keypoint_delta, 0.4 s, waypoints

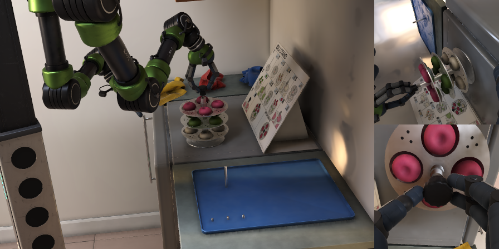R 12 647 1684, 0 100 0, -97 0 -23, 25, tips 0 -22 145, 12 20 147, -12 21 146. L -240 718 1757, 57 35 -74, 9 87 48, 126, tips 0 75 145, 12 -74 147, -12 -74 147. Base. Camera 1704, -3 42 91, 100 7 0

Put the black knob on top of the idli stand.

R500505500486499497515499504t500507498i500494498m500496498 L500500500500500500500500500 B500500500
